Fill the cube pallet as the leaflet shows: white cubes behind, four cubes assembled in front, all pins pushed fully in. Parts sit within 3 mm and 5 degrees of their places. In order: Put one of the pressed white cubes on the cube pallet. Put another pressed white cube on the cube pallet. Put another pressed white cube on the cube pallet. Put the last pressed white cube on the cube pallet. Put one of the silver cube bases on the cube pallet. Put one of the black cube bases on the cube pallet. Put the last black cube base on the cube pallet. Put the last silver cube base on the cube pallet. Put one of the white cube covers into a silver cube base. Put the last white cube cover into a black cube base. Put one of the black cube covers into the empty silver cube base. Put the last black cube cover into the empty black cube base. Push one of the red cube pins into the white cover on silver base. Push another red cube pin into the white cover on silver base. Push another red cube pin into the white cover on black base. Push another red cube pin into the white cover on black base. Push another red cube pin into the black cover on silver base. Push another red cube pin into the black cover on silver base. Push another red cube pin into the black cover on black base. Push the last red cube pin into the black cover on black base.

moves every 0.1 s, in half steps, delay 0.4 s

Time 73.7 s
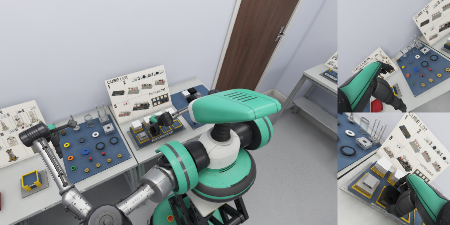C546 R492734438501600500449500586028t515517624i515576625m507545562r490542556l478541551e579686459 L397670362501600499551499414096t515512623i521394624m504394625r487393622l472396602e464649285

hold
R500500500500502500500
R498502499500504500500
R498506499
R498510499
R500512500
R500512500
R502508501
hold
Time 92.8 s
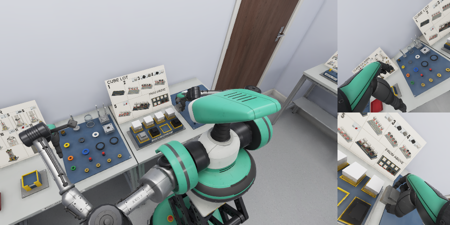C546 R532722479500600501452499588029t515517624i515576625m507545563r490543556l478542551e627679464 L397670362501600499551499414096t515512623i521394624m504394625r487393622l472396602e464649285

R459510442500498500500
R473526461
R484536476498498499500
R491540485
R495542491
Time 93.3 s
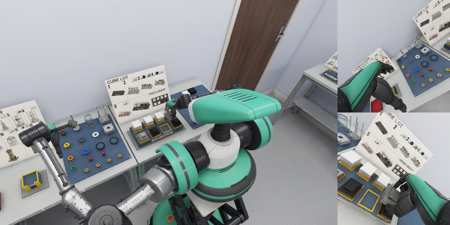C546 R514717455500600501450499587029t515517624i515576625m507545563r490543556l478542551e605679467 L397670362501600499551499414096t515512623i521394624m504394625r487393622l472396602e464649285

R498542495
R499540497e501512498
R500530500
R499514502
hold
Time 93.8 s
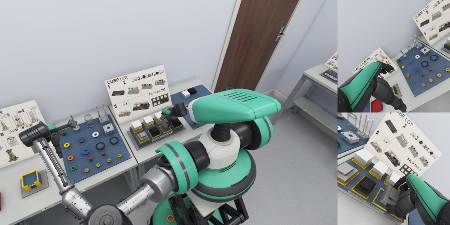C546 R510727448501600500449500586029t515517624i515576625m507545563r490543556l478542551e598684465 L397670362501600499551499414096t515512623i521394624m504394625r487393622l472396602e464649285

hold
hold
hold
hold
hold
